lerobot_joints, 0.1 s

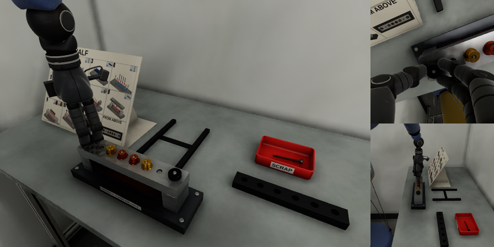R joints 129 17 -120 124 -55 21 -52, 581 7 125, 0 0 -100, -41 -91 0, 16, tips 0 -20 176, 15 18 178, -15 19 177. Torso joints 606. Base. Camera 319 -420 435, 74 40 -54, 47 -88 -1
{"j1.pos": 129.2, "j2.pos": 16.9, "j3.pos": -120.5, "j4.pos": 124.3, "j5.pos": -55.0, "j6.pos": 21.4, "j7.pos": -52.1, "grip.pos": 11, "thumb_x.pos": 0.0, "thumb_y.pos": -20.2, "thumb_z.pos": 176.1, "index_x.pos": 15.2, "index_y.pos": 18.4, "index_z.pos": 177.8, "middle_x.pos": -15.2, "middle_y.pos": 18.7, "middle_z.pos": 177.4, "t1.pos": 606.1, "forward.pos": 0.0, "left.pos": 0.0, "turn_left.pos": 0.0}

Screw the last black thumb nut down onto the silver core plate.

{"j1.pos": 128.0, "j2.pos": 17.8, "j3.pos": -118.7, "j4.pos": 124.3, "j5.pos": -57.1, "j6.pos": 21.0, "j7.pos": -28.1, "grip.pos": 1, "thumb_x.pos": 0.0, "thumb_y.pos": -7.8, "thumb_z.pos": 170.8, "index_x.pos": 15.2, "index_y.pos": 9.4, "index_z.pos": 174.4, "middle_x.pos": -15.2, "middle_y.pos": 10.9, "middle_z.pos": 174.4, "t1.pos": 604.7, "forward.pos": 0.0, "left.pos": 0.0, "turn_left.pos": 0.0}
